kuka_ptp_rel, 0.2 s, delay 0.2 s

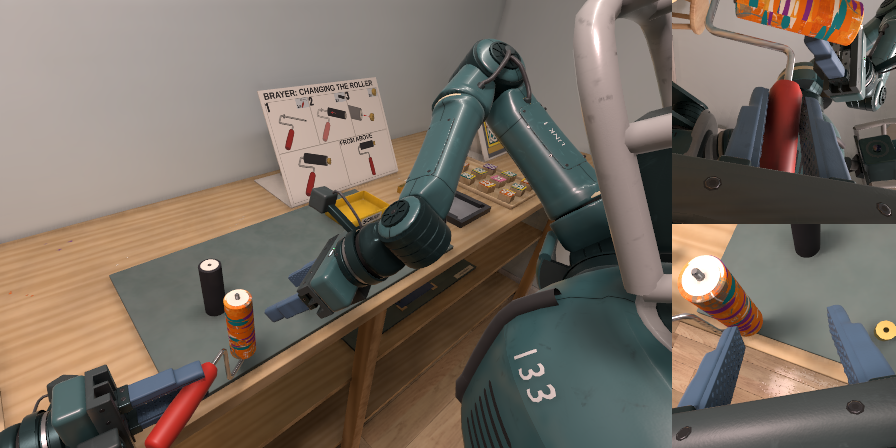R joints 126 20 -108 131 -115 70 104, 406 -4 937, 69 19 -70, 27 -96 0, 63. L joints 48 47 -48 83 153 -90 5, 418 147 904, -41 -91 2, 3 1 100, 24. Torso joints 254. Base. Camera 160 284 1301, 44 -72 -54, -82 -56 7

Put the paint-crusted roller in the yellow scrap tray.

R: PTP_REL {A1 -1.52, A2 -3.46, A3 -1.78, A4 -2.71, A5 -5.37, A6 1.00, A7 2.72}
L: GRIP(8.7)
